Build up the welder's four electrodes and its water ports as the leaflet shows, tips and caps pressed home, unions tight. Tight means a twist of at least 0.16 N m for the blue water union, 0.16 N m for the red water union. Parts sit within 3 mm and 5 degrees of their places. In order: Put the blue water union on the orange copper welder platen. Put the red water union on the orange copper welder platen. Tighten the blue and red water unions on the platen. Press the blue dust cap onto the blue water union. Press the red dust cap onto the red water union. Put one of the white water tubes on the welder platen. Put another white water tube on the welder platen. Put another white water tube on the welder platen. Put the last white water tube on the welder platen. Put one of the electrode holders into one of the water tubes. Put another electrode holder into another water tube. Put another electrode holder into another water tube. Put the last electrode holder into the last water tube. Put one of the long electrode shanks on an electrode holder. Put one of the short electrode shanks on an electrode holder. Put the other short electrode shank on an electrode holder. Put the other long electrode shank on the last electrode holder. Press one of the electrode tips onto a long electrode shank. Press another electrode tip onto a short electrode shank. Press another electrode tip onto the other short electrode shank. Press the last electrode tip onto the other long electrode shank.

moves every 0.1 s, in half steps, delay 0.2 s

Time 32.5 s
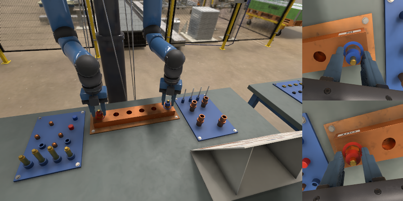C540 R443621369500600500591500541034e398561435 L520621390500600500600500510034e498561467

R501500502500394500500 L500500500497392500500
R500500500500394500500 L501500502497392500500
R500498500500392500500 L501500502500394500500
R500498500500392500500 L500500500501392502500
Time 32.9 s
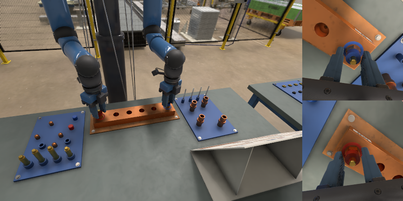C540 R443621369500600500532500595034e398561435 L520621390500600500560500580034e498561467

R500500500498392501500 L499500498500392500500
R500500500498392501500 L500500500500392500500
R500500500500392500500 L500498500498392501500
R500500500500392500500 L498498501498392501500
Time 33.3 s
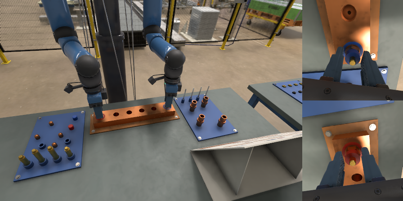C540 R443621369500600500451500587034e398561435 L520621390500600500481500598034e498561467

R498500501500392500500 L498500501500394500500
R498498501500392500500 L500500500500394500500
R500498500500394500500 L500500500500392500500
R500500500500400500500 L500500500500398500500
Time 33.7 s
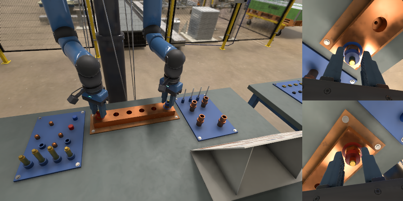C540 R443621369500600500402500522034e398561435 L520621390500600500415500552034e498561467

R500500500500438500500 L500500500500438500500
R500500500500480500500
hold
R500500500500500500476 L500498500500500500476
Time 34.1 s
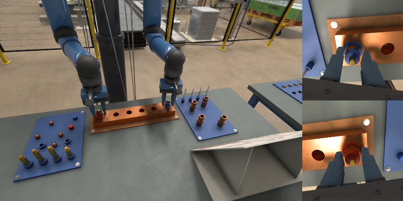C540 R443621369500600500407500464034e398561435 L520621390500600500400500496034e498561467

hold
hold
hold
hold
L498500501
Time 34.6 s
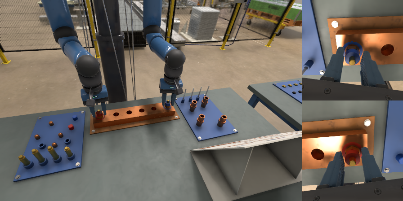C540 R443621369500600500407500464025e398561435 L520620390500600500400500496025e498561467

hold
hold
R500498500500546500500 L498500501500546500500
R500498500500594500500 L498500501500592500500
R500498500500608500500 L498500501500608500500
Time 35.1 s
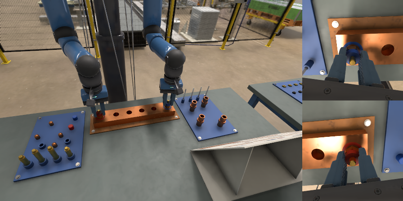C540 R443621369500600500402500478025e398561435 L520620390500600500401500510025e498561467

R500498500500606500500 L498500501500608500500
R500498500500606500500 L498500501500608500500
R500498500500608500500 L498500501500608500500
R500498500500608500500 L500500500500608500500
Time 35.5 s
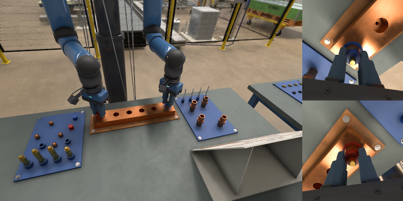C540 R443621369500600500418500557025e398561435 L520620390500600500440500580025e498561467

R500500500500608500500 L500500500500608500500
R500500500500608500500 L500500500500608500500
R500500500500608500500 L500500500500608500500
R500500500500608500500 L500500500500608500500
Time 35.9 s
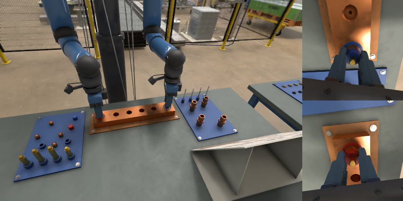C540 R443621369500600500487500599025e398561435 L520621390500600500520500598025e498561467

R500500500500608500500 L500500500500608500500
R500500500500608500500 L500500500500606500500
R500500500500608500500 L500500500499606498500
R500500500500608500500 L500500500500608500500
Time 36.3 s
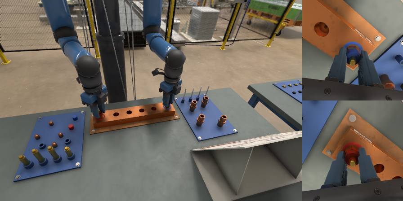C540 R443621369500600500565500576025e398561435 L520621390500600500585500552025e498561467

R500500500500608500500 L500500500500608500500
R500500500500608500500 L500500500500608500500
R500500500500608500500 L499500498500608500500
R500500500500608500500 L497500500500608500500
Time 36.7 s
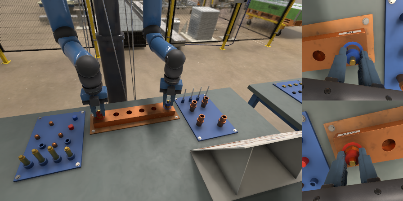C540 R443621369500600500600500503025e398561435 L520621390500600500596500472025e498561467

R500500500500608500500 L497500500500608500500
R500500500500608500500 L498500501500608500500
R500500500500606500500 L498500501500608500500
R500500500500608500500 L498500501499608498500
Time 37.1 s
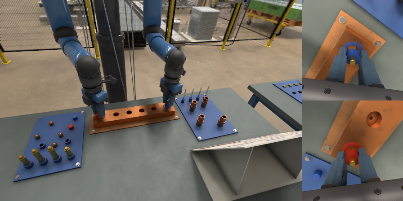C540 R443621369500600500570500428025e398561435 L520621390500600500544500410025e498561467

R500500500500608500500 L498500501499608498500
R500500500500608500500 L498500501500608500500
R500500500500608500500 L498500501500608500500
R500500500500608500500 L498500501500608500500
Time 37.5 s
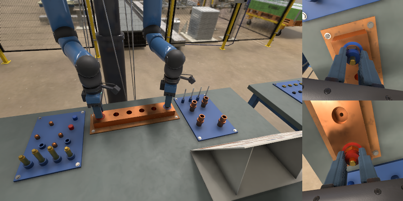C540 R443621369500600500494500400025e398561435 L520621390500600500463500407025e498561467

R500500500500600500510 L498500501502600499510
R500500500500562500509 L498500501502562499509
L498500501500522500500
hold
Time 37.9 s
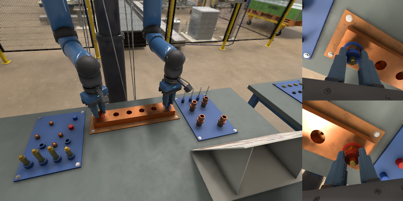C540 R443621369500600500433500426025e398561435 L520621390500600500413500451030e498561467

R500498500500500500500
hold
hold
R498500501
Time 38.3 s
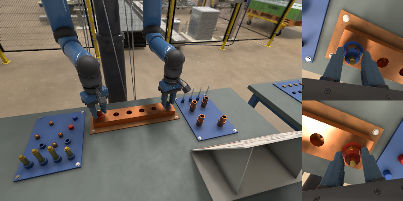C540 R443621369500600500432500427034e398561435 L520621390500600500412500453034e498561467

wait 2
R500500500
R500500500500492500500 L500500500500492500500
R500500500500456500500 L500500500500454500500
R500500500500418500500 L500500500500414500500
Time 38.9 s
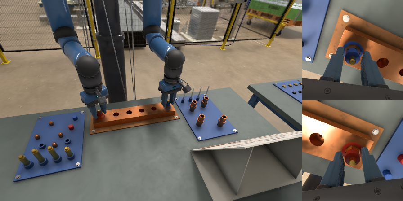C540 R443621369500600500434500425034e398561435 L520621390500600500413500450034e498561467

R500500500500400500500 L500500500500396500500
R500500500500398500500 L500500500500394500500
R500498500500398500500 L500498500500394500500
R500498500500396500500 L500498500500394500500
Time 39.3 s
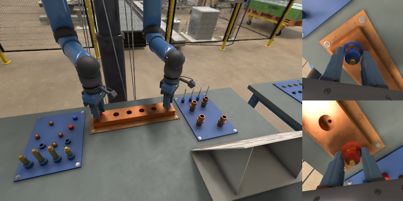C540 R443621369500600500498500400034e398561435 L520621390500600500468500405034e498561467

R501500502500396500500 L500500500498394501500
R501500502500396500500 L500500500498392501500
R500500500501398502500 L500500500500392500500
R500500500501398502500 L500500500500394500500
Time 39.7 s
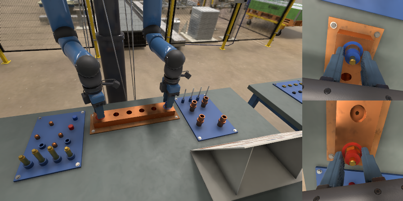C540 R443621369500600500570500429034e398561435 L520621390500600500549500413034e498561467

R500500500500396500500 L498500501500394500500
R498500501500396500500 L498498501500392500500
R498498501500398500500 L500498500500394500500
R500498500500398500500 L500500500500394500500
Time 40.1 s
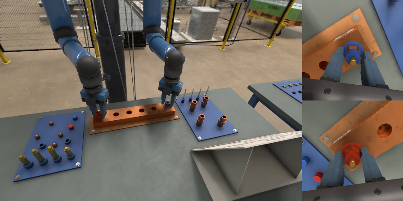C540 R443621369500600500600500500034e398561435 L520621390500600500597500476034e498561467

R500500500500398500500 L501500502498394501500
R500500500500396500500 L500500500498394501500
R500500500500396500500 L500500500500392500500
R500500500500398500500 L500500500500392500500
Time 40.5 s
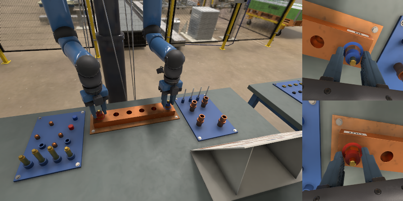C540 R443621369500600500570500572034e397561435 L520621390500600500584500555034e498561467

R500500500501398502500 L500500500500394500500
R500498500501396502500 L500498500500394500500
R500498500500396500500 L500498500498394501500
R500500500500398500500 L500500500498394501500
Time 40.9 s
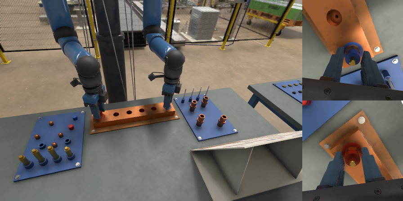C540 R443621369500600500497500600034e398561435 L520621390500600500516499599034e498561467

R500500500500398500500 L500500500500392500500
R500500500500396500500 L500500500500394500500
R500500500500396500500 L498500501500394500500
R500500500500404500500 L498500501500394500500
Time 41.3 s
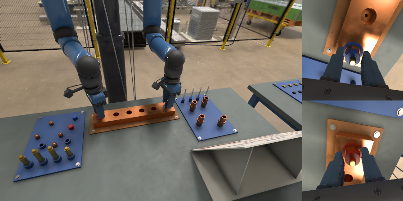C540 R443621369500600500427500568034e398561435 L520621390500600500439500579034e498561467

R500498500500442500500 L500498500500394500500
R498498501500482500500 L500498500500400500500
L500500500499438498500
R500500500
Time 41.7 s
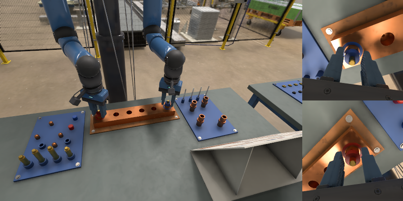C540 R443621369499600500404500528034e398561435 L520621390500600500401500511034e498561467

L500500500500498500500
R500500500500500500476 L500498500500500500476
hold
hold
hold
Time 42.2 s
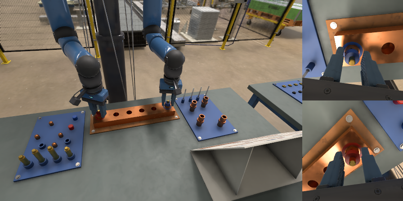C540 R443621369499600500404500528034e398561435 L520621390500600500400500502034e498561467

hold
L498500501
hold
hold
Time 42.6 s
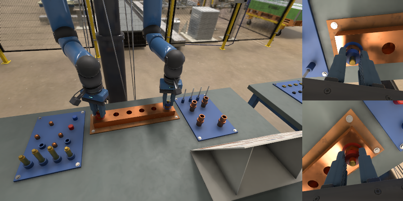C540 R443621369500600500404500528025e398561435 L520621390501600500400501502025e498561467

R500500500500542500500 L498500501501544502500
R500500500500586500500 L498500501501588502500
R500500500500598500500 L498500501500602500500
R500500500500600500500 L498500501500604500500
R500500500500600500500 L498500501501604502500
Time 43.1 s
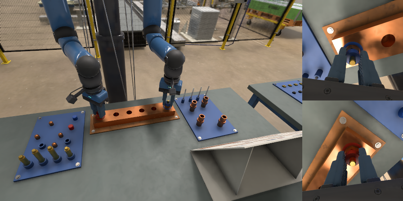C540 R443621369500600500424500565025e398561435 L520621390501600500410501543025e498561467

R500500500500598500500 L498500501501602502500
R500500500500600500500 L498500501500602500500
R500500500500600500500 L500500500502604499500
R500500500498600501500 L500500500502604499500
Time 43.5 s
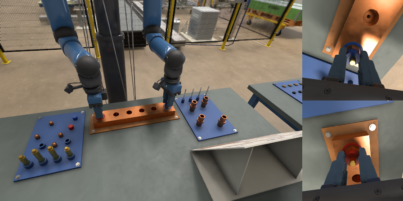C540 R443621369500600500490500600025e398561435 L520621390500600500468500595025e498561467

R500500500498600501500 L500500500500602500500
R500500500500600500500 L500500500502602499500
R500500500500600500500 L500500500502602499500
R500500500500598500500 L500500500500602500500
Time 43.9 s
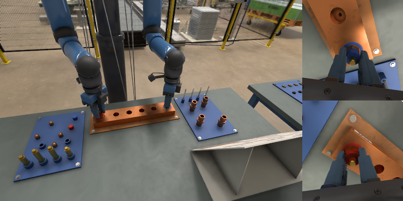C540 R443621369500600500562500578025e398561435 L520621390500600500545500589025e498561467

R500500500500600500500 L500500500502604499500
R500500500498600501500 L500500500502604499500
R500500500498598501500 L500500500502602499500
R500500500500600500500 L500500500502602499500
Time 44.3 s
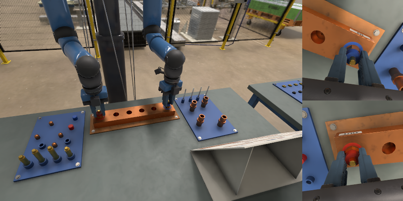C540 R443621369500600500599500513025e398561435 L520621390500600500595500530025e498561467

R500500500500600500500 L500500500500604500500
R500500500500600500500 L500500500500604500500
R500500500500600500500 L497500500502602499500
R500500500500598500500 L497500500500602500500
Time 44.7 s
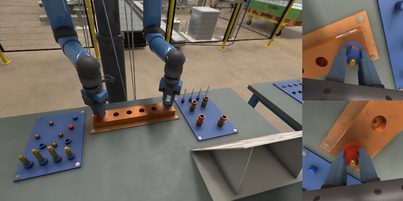C540 R443621369500600500580500440025e398561435 L520621390500600500588500453025e498561467

R500500500500600500500 L498500501500604500500
R500500500500600500500 L498500501500604500500
R500500500500596500500 L498500501500604500500
R498500501500584500500 L498500501500602500500
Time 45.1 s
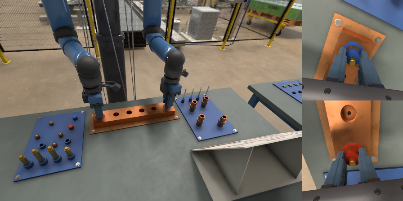C540 R443621369500600500516500401025e398561435 L520621390500600500529500404025e498561467

R498500501500572500500 L498500501500600500500
R498500501500558500500 L498500501500586500500
R498500501500544500500 L498500501500572500500
R500500500500524500500 L500500500500556500500
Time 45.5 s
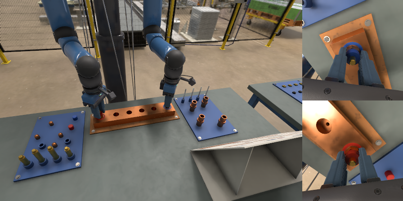C540 R443621369500600500458500409025e398561435 L520621390500600500454500411025e498561467

L500500500500542500500
L500500500500524500500
L500500500500510500500
hold
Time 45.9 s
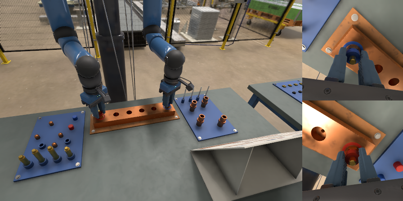C540 R443621369500600500445500416025e398561435 L520621390500600500425500434025e498561467

hold
R500500500500524500500
R500500500500542500500
R500500500500528500500
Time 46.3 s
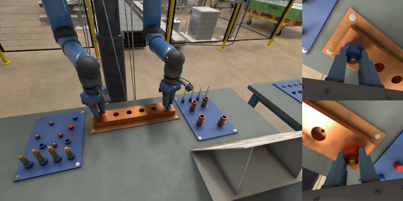C540 R443621369500600500443500418025e398561435 L520621390500600500424500435025e498561467

R500500500500510500500
hold
hold
R500500500500502500515 L500500497500502500515
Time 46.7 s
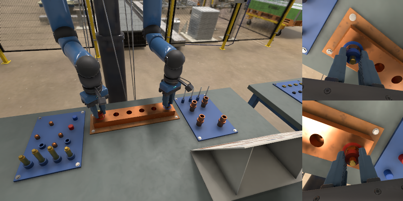C540 R443621369500600500430500428025e398561435 L520621390500600500424500435025e498561467

hold
hold
hold
L500500500
hold
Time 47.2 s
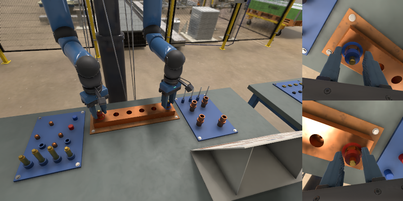C540 R443621369500600500430500429040e398561435 L520621390500600500424500436040e498561467

R500498500500476500500 L500500503500478500500
R500498500500436500500 L500500503500442500500
R500500500500408500500 L500500500500420500500
R500500500500400500500 L500498500500412500500
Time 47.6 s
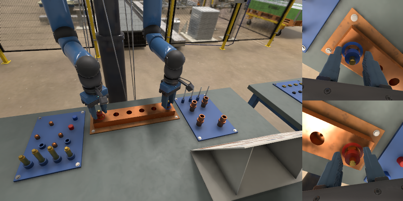C540 R443621369500600500448500415040e398561435 L520621390500600500439500421040e498561467

R500500500500400500500 L500498500500410500500
R500500500500400500500 L500500500500412500500
R500500500500398500500 L500500500500412500500
R500498500500400500500 L500500500500412500500
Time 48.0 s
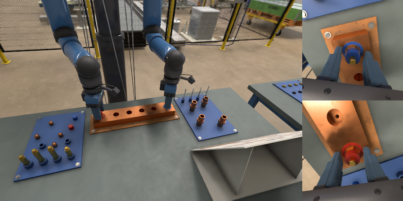C540 R443621369500600500523500403040e398561435 L520621390500600500502500400040e498561467

R500498500500400500500 L500500500500412500500
R498500501500400500500 L500500500500412500500
R498488501500422500500 L506490505500430500500
R500466500500464500500 L515476514500466500500
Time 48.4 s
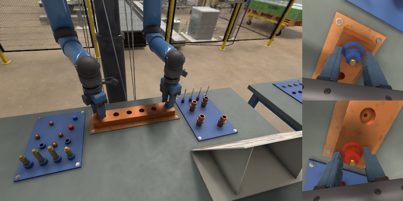C540 R443621369500600500585500447040e398561435 L520621390500600500565500424040e498561467

R496454501500488500492 L529464528500484500486
R487454502500490500500 L549456539500480500500
R472470505500482500500 L559460539500472500500
R459498507501474502500 L558470535500466500500
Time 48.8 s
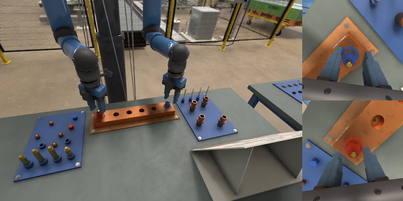C540 R442613369500600500593500464040e397561436 L527614396500600500580500440040e497561470

R449520507501468502500 L555480530502464499500
R445530505500464500500 L552488525502466499500
R446536506500462500500 L550490523502466499500
R444538507500462500500 L550492523502464499500
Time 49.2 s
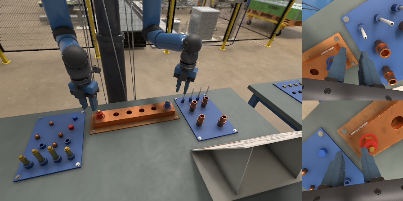C540 R431615371500600500599500488032e393561441 L539609403500600500593500464026e497561469

R444536507498464501500 L550492523500464500500
R449534507498466501500 L550492523500466500500
R457528505500470500500 L549492522500466497500
R469520505500480500500 L549492522500464497500
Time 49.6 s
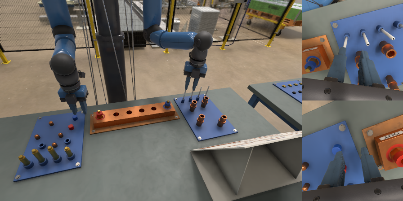C540 R419623372500600500599500516032e391561447 L551607408499600500600501490026e499561467

R482512503498488501500 L549494522500464500500
R493504500 L547498521500468500500
L539504517502474499500
L525510512502482499500
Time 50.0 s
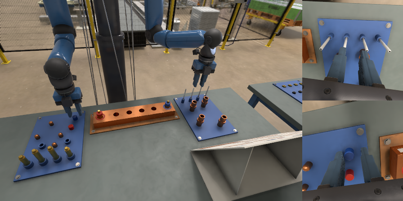C540 R414626373500600500596500526032e391561449 L562606413500600500599500517026e502561465

L515510507500490500500
hold
hold
hold
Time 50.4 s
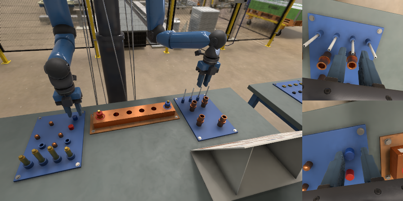C540 R414626373500600500597500526032e391561449 L565608414500600500596500526026e504561464

hold
R497510495
R491522491
R493524493
